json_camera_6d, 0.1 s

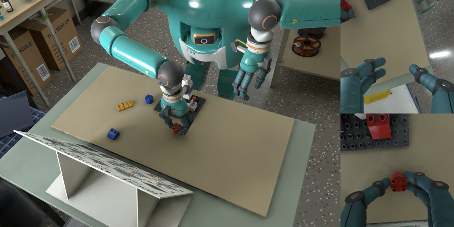R 21 45 947, 8 66 75, 86 33 -38, 24, tips 0 -20 145, 12 20 146, -12 21 147. L 234 -71 817, 8 66 75, 79 -50 35, 43, tips 0 31 145, 12 -29 147, -12 -29 147. Base. Camera 784, -8 -66 -75
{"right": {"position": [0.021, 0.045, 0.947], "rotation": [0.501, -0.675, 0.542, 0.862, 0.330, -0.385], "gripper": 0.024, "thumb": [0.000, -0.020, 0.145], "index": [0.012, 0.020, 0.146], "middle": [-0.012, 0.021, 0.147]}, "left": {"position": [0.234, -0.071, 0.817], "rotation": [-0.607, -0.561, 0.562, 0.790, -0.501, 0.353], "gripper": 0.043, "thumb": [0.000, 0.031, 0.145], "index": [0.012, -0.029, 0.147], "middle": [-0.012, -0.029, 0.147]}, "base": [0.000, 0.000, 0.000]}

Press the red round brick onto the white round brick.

{"right": {"position": [0.021, 0.045, 0.947], "rotation": [0.501, -0.675, 0.541, 0.862, 0.331, -0.385], "gripper": 0.009, "thumb": [0.000, -0.010, 0.142], "index": [0.012, 0.013, 0.144], "middle": [-0.012, 0.013, 0.144]}, "left": {"position": [0.234, -0.071, 0.817], "rotation": [-0.607, -0.561, 0.562, 0.790, -0.501, 0.353], "gripper": 0.043, "thumb": [0.000, 0.031, 0.145], "index": [0.012, -0.029, 0.146], "middle": [-0.012, -0.029, 0.147]}, "base": [0.000, 0.000, 0.000]}
